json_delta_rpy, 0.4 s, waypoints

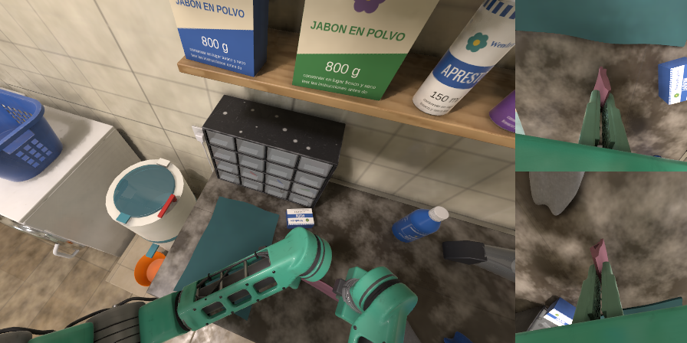R 416 -115 90, 6 1 -100, -98 -18 -6, 5. L 391 30 91, 6 1 -100, 98 18 6, 6. Base. Camera 254 44 757, 41 34 -84, 64 -77 0

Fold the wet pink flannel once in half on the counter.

{"right": {"position": {"x": -26.7, "y": -4.8, "z": -25.5}, "rotation": {"roll": 2.2, "pitch": -10.3, "yaw": -0.1}, "grip": 0.04}, "left": {"position": {"x": -27.2, "y": -4.6, "z": -25.1}, "rotation": {"roll": 1.9, "pitch": -10.0, "yaw": -0.2}}, "base": {"forward": -0.2, "left": 0.2, "turn_left": 0.0}}
